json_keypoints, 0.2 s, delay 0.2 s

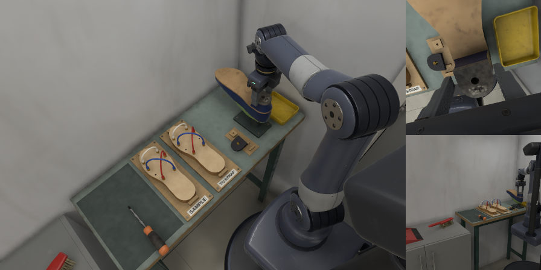R 392 -177 177, 0 0 -100, -2 -100 0, 60. Base. Camera 56 363 884, 43 -35 -83, -70 -71 -7
{"arm": {"points": [391.6, -176.6, 297.0, 392.5, -137.0, 176.9, 390.8, -217.2, 177.2]}, "base": [0.0, 0.0, 0.000]}

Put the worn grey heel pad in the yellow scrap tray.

{"arm": {"points": [390.6, -178.8, 296.5, 391.3, -149.9, 176.4, 390.0, -208.8, 176.7]}}
